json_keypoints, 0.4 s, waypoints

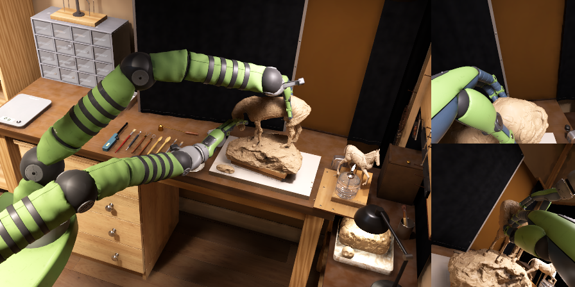R 506 631 954, 33 68 -66, 31 58 75, 24, tips 31 103 118, 21 141 130, 5 144 139. L 674 759 1089, 31 32 -90, 29 -93 -23, 71, tips 12 4 146, 24 -84 144, 6 -80 144. Camera 814 -599 1895, -22 78 -59, 95 31 5
{"right": {"points": [466.2, 549.7, 1032.9, 498.8, 618.4, 937.5, 512.5, 644.1, 971.0], "thumb": [31.0, 103.0, 118.0], "index": [21.3, 140.7, 129.7], "middle": [5.3, 144.2, 138.9]}, "left": {"points": [636.9, 720.9, 1196.4, 686.8, 717.2, 1078.3, 660.5, 801.4, 1099.4], "thumb": [12.2, 4.0, 145.7], "index": [23.7, -83.5, 143.8], "middle": [5.6, -80.1, 144.1]}}

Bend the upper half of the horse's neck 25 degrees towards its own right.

{"right": {"points": [454.7, 558.3, 1026.0, 488.7, 629.9, 934.8, 497.1, 647.6, 956.5], "thumb": [31.0, 102.4, 117.6], "index": [33.3, 132.8, 136.9], "middle": [5.3, 143.9, 138.5]}, "left": {"points": [637.3, 726.2, 1189.7, 683.4, 734.0, 1073.0, 658.1, 801.8, 1091.5], "thumb": [17.2, -25.0, 149.7], "index": [21.0, -59.3, 138.7], "middle": [5.7, -66.1, 139.9]}}
